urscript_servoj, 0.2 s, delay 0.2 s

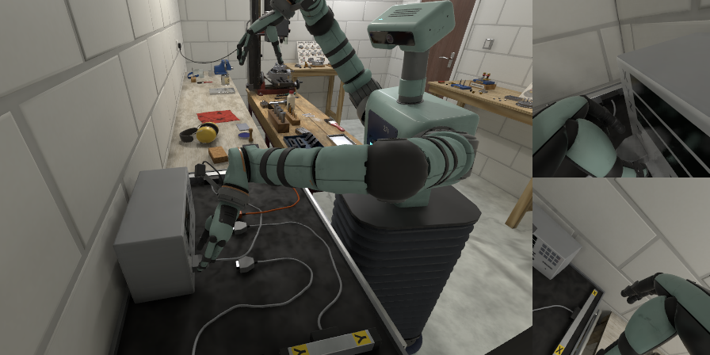R joints 147 45 -87 80 -110 109 -150, 468 -9 365, 0 0 -100, 100 0 0, 81, tips 13 -10 103, 18 89 104, 3 89 105. L joints 103 65 -99 94 96 -112 -161, 612 349 59, 54 9 -83, 14 -99 -2, 28, tips 13 -11 105, 13 -67 105, 5 -36 62. Torso joints 231. Base. Camera 519 741 468, -8 -86 -51, -100 8 1
servoj([2.5599, 0.7871, -1.5203, 1.3878, -1.9198, 1.9012, -2.6124]) # right
rq_move(0) # right
set_thumb([0.013, -0.010, 0.103]) # right
set_index([0.018, 0.089, 0.104]) # right
set_middle([0.003, 0.089, 0.105]) # right
servoj([1.8056, 1.1328, -1.7299, 1.6477, 1.6718, -1.9572, -2.8166]) # left
rq_move(167) # left
set_thumb([0.013, -0.011, 0.105]) # left
set_index([0.013, -0.067, 0.105]) # left
set_middle([0.005, -0.036, 0.062]) # left
set_torso([0.231])
set_base([0.000, 0.000, 0.0000])

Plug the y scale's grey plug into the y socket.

servoj([1.8622, 1.1599, -1.7399, 1.7400, 1.7390, -2.0271, -2.7336]) # left
rq_move(166) # left
